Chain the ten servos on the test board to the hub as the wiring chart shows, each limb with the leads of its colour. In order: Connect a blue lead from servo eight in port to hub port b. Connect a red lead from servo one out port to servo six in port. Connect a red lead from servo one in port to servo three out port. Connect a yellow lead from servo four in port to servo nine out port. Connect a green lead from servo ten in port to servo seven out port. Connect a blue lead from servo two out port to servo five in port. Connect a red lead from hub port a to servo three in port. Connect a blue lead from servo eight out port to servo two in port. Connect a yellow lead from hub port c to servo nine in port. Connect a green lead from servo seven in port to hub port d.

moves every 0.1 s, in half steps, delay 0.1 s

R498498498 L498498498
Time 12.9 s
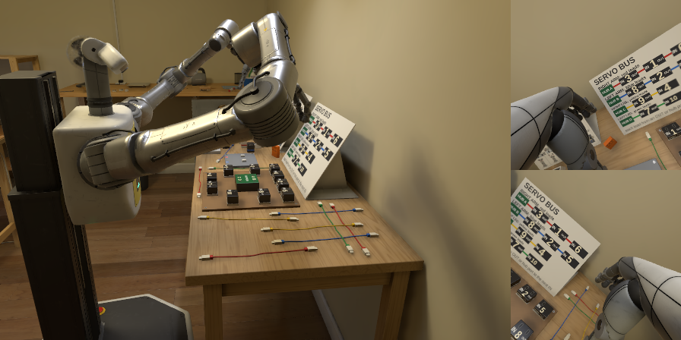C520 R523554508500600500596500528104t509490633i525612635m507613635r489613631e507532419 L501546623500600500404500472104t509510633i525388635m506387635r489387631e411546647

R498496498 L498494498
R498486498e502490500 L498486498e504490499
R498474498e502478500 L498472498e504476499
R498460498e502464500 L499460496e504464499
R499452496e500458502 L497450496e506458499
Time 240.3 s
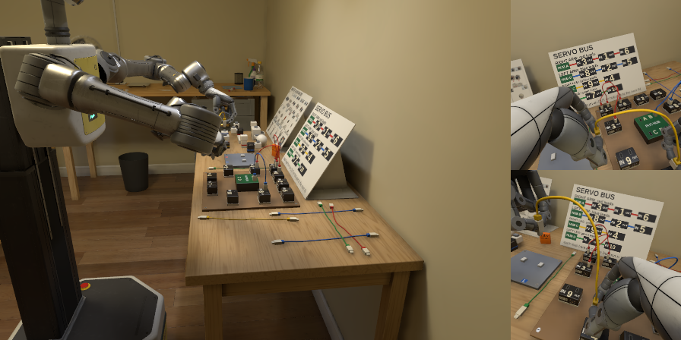C520 R464606564496592540600501508000t518539622i519562623m507549567r489546560e466553458 L472581598506592460402498482000t518461622i519438623m507451568r488453560e383535680

R496548497t503526487e488534498 L498510500t501473485
R498530498t503526487 L498502498t501473485
R498518498t503526487 Lt501473486
Rt503526487 Lt501473486
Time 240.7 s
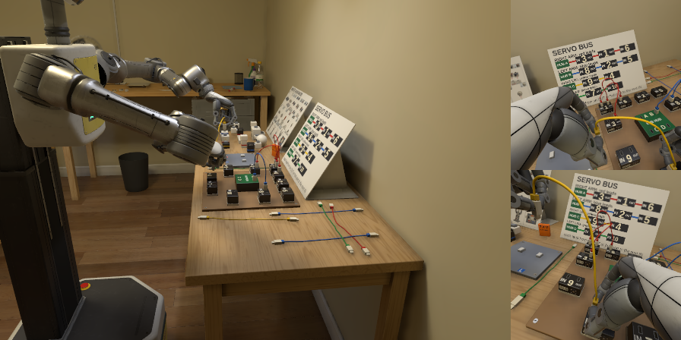C520 R464613564496592540600501508000t518539622i519562623m507549567r489546560e465558458 L472583598506592460402499482000t518461622i519438623m507451568r488453560e383536679

Rt503526487 L498498498498500500500t501473486
Rt503526486 Lt501473485
Rt503526486 Lt501473485
Rt503526487 Lt501473485
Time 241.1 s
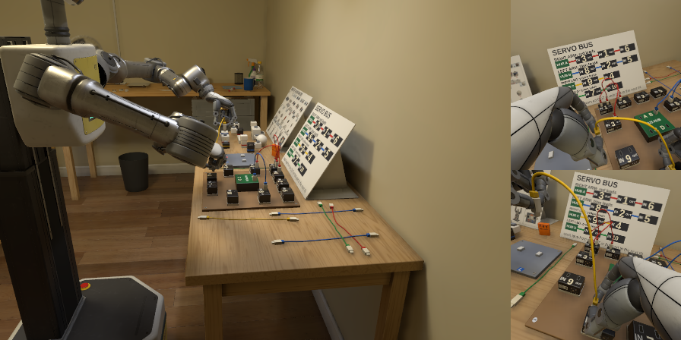C520 R464614564496591540600501508000t518539622i519562623m507549567r489546560e464559457 L472583598506591459402498482000t518461622i519438624m507451568r488453560e383537680

Rt503526487 Lt501473485
R500498498t503526487 L499496496t501473486
R501498496t503526487 L499496494t501473486
Rt503526487 Lt501473486
Rt503526487 Lt501473485
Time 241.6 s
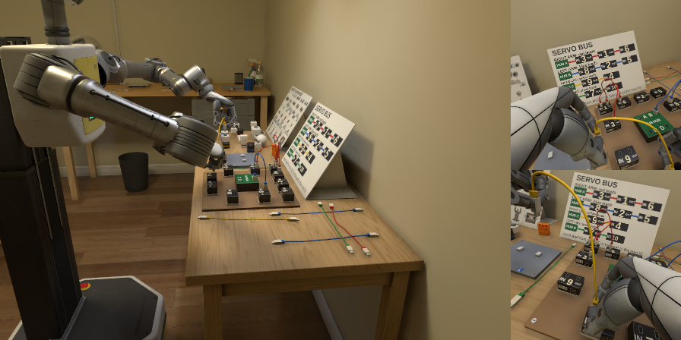C520 R464614564496592540600501508000t518539622i519562623m507549567r489546560e464558457 L472582597506591459402498482000t518461622i519438623m507451568r488453560e383537679

Rt503526487 Lt501473485
Rt503526487 Lt501473485
R498504498500502500500t503526487i505476486 Lt501473485
R497510494500504500500t503526487 Lt501473485
R497512494500504500500t503526487 Lt500473485
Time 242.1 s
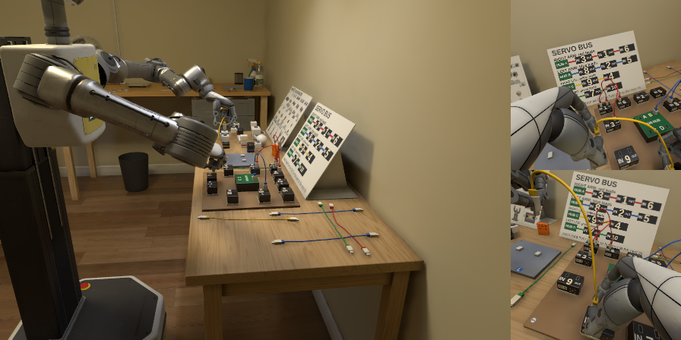C520 R464614564496592540600501507000t518539622i519562623m507549567r489546560e464559457 L472582597506591459402498482000t518461622i519438623m507451568r488453560e383537679

R497510496t503526486i505476485 Lt500473486
R498508498t503526486 Lt500473486
R498508498t503526487 Lt500473485
R498510498t503526487 Lt500473485
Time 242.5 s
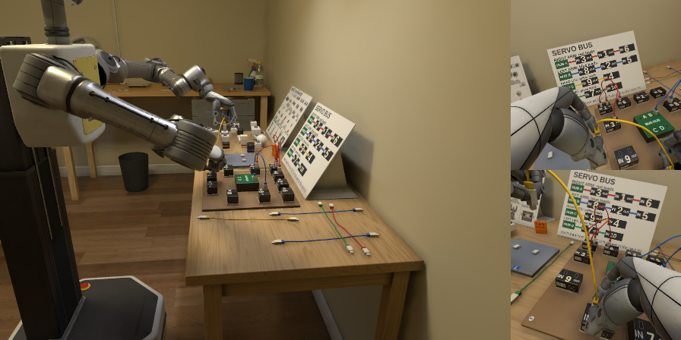C520 R464616564497591540600501505000t518539621i519562623m507549567r489546560e463561457 L472582597506591459402498482000t518461622i519438623m507451568r488453560e383537679

R498510498t503526487 Lt500473485
R498512498t503526487 Lt500473485
R498512498t503526487 Lt500473485
Rt503526488 Lt500473485
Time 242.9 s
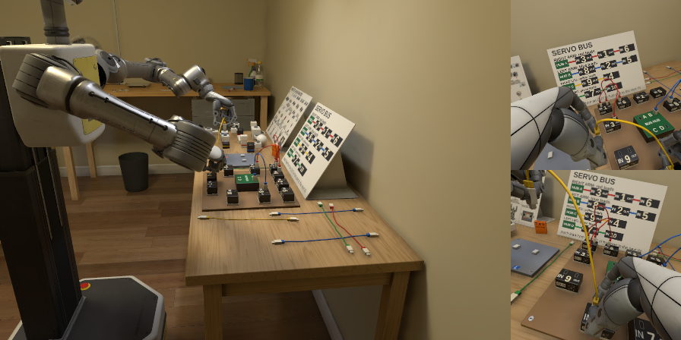C520 R464616564497591540600501505000t518539621i519563623m507549567r489546560e463561457 L472582597506591459402498482000t518461622i519438624m507451568r488453560e384537679

R496512497t503526488 Lt500473485
Rt503526488 Lt500473485
Rt503526487 Lt500473486
Rt503526487 Lt500473486
Rt503526488 Lt500473485
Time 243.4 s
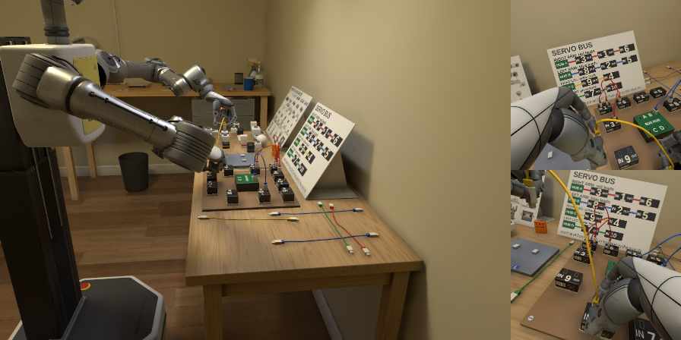C520 R464617563497591541600501505000t518539621i519563623m507549567r489546560e463561457 L472582597506591459402498482000t518461622i519438624m507451568r488453560e384537679

Rt503526488 Lt500473485
R498512498t503526488 Lt500473485
Rt503526487 Lt500473485
R498514498t503526488 Lt500473485
Rt503526487 Lt500473485
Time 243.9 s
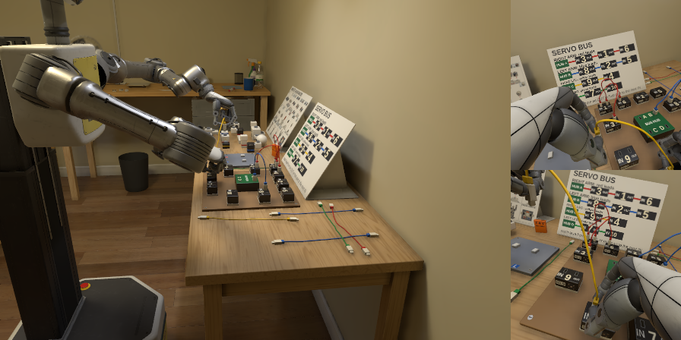C520 R464617564497591540600501505000t518539621i519562623m507549567r489546560e463562457 L472583597506591459402498482000t518461622i519438624m507451568r488453560e384537679

R498510498t503526487 Lt500473485
R498512498t503526487 Lt500473485
R498514498t503526488 Lt500473485
Rt503526488 Lt500473486
Rt503526488 Lt500473486
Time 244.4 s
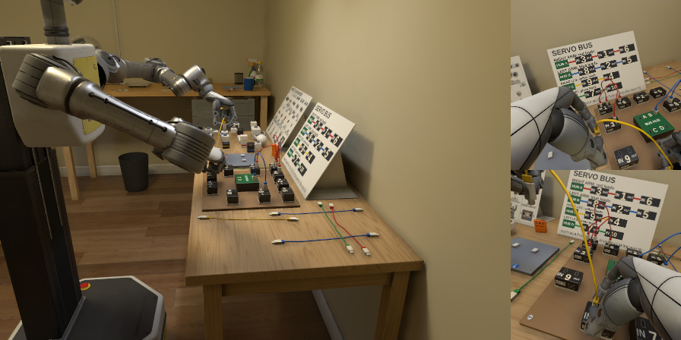C520 R464618563497591541600501505000t518539621i519562623m507549567r489546560e463562457 L472582597506591460402499482000t518461622i519438624m507451568r488453560e384537679

Rt503526488i505475484 Lt500473485
R498514498t503526488 Lt500473485
Rt503526488 Lt500473485
Rt503526489 Lt500473485
Rt503526489 Lt500473485
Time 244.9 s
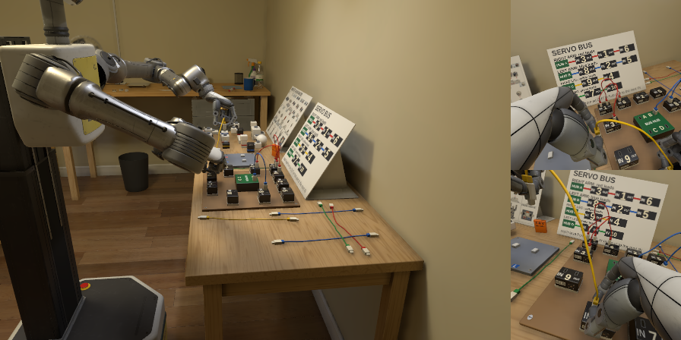C520 R464618563497591541600501505000t518539621i519562623m507549567r489546560e463562457 L472582597506591459402498482000t518461622i519438624m507451568r488453560e384537679

Rt503526489 Lt500473485
R498510498t503526488 Lt500473485
R498502498t503526488 Lt500473485
R498496498t502521491i503480488 Lt500473485
Rt501516494i502485492 Lt500473485
Rt501508497i501492496 Lt500473485
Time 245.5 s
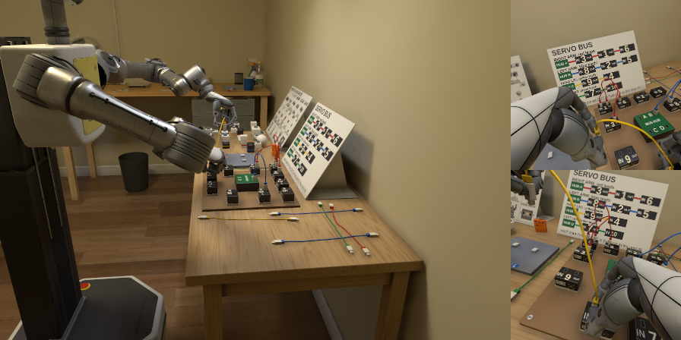C520 R464618563496592540600501505000t518539621i520562623m507549567r489546560e463562457 L472583597506591459402498482000t518461622i519438624m507451568r488453560e384537679

Rt500500499i501500500 Lt500473485
R498498498i501500500 Lt500473485
Rt500499500i500501500 Lt500473485
Lt500473485
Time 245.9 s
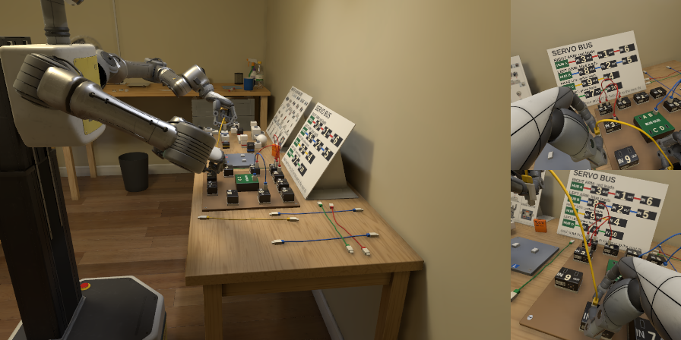C520 R464617563497592540600501505004t517536621i520565624m507549567r489546560e463562457 L472582597506591459402498482000t518461622i519438624m507451568r488453560e383537679

R498498498t500499500i500501500 Lt500473485
Rt500498500i500502500 Lt500473486
Lt500473486
Rm500500501r500500501 Lt500473485
Ri499501500m500499506r500498505 Lt500473485
R499494496t499496500i498504500m500498508r500497507 Lt500473485
R499488490i499504500m500498508r500498507 Lt500473485
